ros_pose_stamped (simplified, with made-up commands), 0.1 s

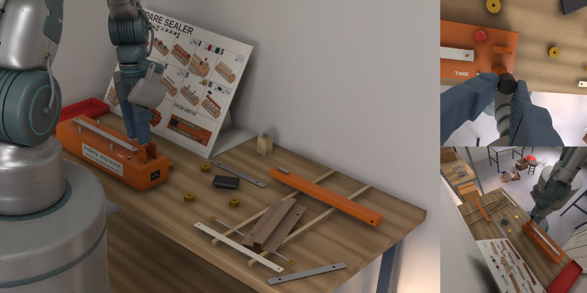R 402 168 136, 1 -18 -98, -1 -98 18, 20. Base. Camera -418 -1043 895, 58 67 -47, 77 -64 4
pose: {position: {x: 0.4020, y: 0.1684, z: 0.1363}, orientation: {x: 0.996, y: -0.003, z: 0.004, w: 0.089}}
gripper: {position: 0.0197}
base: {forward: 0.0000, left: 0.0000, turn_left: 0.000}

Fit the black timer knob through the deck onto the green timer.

pose: {position: {x: 0.3795, y: 0.1962, z: 0.1275}, orientation: {x: 0.996, y: -0.004, z: 0.001, w: 0.086}}
gripper: {position: 0.0101}
base: {forward: 0.0000, left: 0.0001, turn_left: 0.000}
